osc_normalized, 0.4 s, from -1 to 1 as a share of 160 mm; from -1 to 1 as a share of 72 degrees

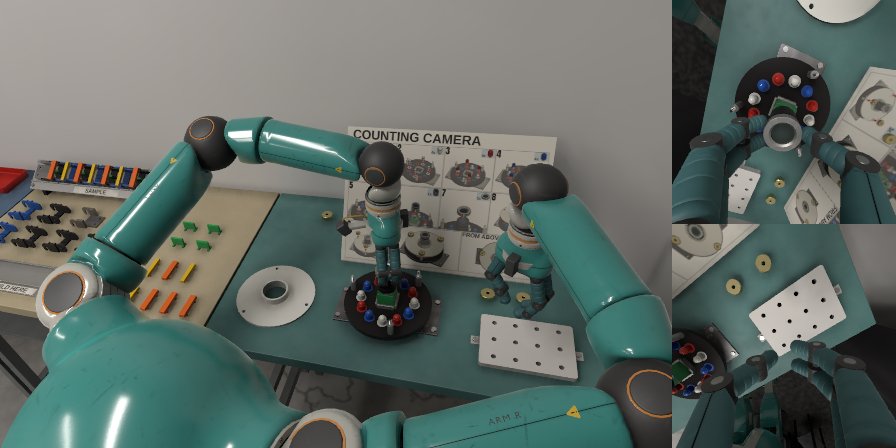R 513 -300 136, 0 0 -100, -18 -98 0, 13, tips 0 -15 146, 12 15 146, -12 15 147. L 483 -69 125, 1 0 -100, 78 63 1, 36, tips 0 27 146, 12 -26 147, -12 -26 147. Base. Camera -59 -406 789, 59 48 -65, 57 -82 -9

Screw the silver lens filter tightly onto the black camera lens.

[0.000, 0.000, 0.000, 0.000, 0.000, 0.000, 0.78, 0.000, 0.000, 0.000, 0.000, 0.000, 0.000, 0.000, 0.000, 0.000, -0.001, -0.009, 0.000, 0.006, 0.001, -0.574, 0.71, 0.000, -0.080, -0.033, 0.000, 0.049, -0.020, 0.000, 0.056, -0.020, 0.000, 0.000, 0.000]
